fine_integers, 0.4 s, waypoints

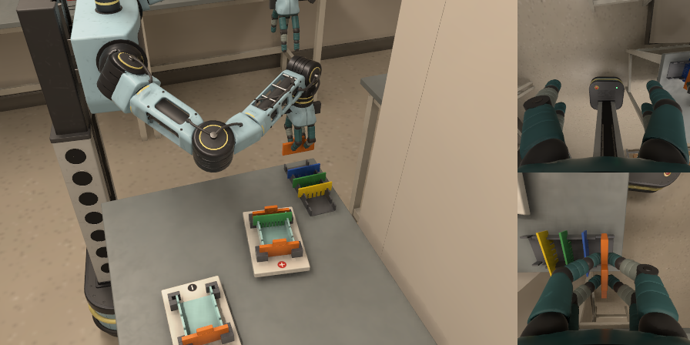R 505 -266 106, 1 0 -100, -10 99 0, 2, tips 19 -8 131, 19 10 131, -19 10 131, -19 -9 131. L 538 38 272, 0 0 -100, 0 -100 0, 112, tips 19 66 131, 19 -66 131, -19 -66 131, -19 66 131. Base. Camera 164 -1292 921, 17 74 -65, 98 -22 0
50528,-26640,10580,-1570,31314,21,242,1860,-845,13067,1857,1017,13085,-1857,973,13079,-1857,-904,13079,53840,3803,27186,-31389,-3,45,11170,1857,6611,13104,1857,-6611,13103,-1857,-6610,13103,-1857,6615,13101,0,0,0

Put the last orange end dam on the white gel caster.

40204,-38120,14004,-1568,31416,-78,0,1860,370,12475,1857,-870,12099,-1857,-892,12165,-1857,865,12162,53799,3764,27223,-31393,-5,27,11170,1857,6611,13104,1857,-6611,13103,-1857,-6610,13103,-1857,6615,13101,-1,-8,1
